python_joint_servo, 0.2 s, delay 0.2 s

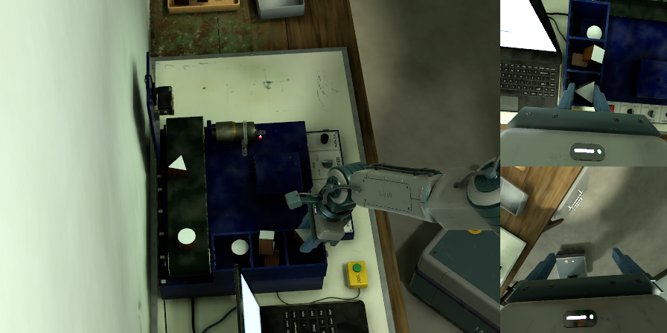R joints 48 0 68 0 -116 0, 724 -239 1111, 0 0 -100, 0 -100 0, 110. L joints -44 78 94 48 -37 71, 339 687 921, 24 24 -94, 71 -70 0, 33. Torso joints 943. Camera -93 1339 2386, 36 -41 -84, -75 -66 0
right.servo_j([0.838, 0.001, 1.181, 0.001, -2.017, 0.000])
right.gripper.move(0.110)
left.servo_j([-0.765, 1.361, 1.645, 0.836, -0.649, 1.232])
left.gripper.move(0.033)
torso.move(0.943)

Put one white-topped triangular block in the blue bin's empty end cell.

left.servo_j([-0.744, 1.320, 1.645, 0.811, -0.669, 1.212])
left.gripper.move(0.030)
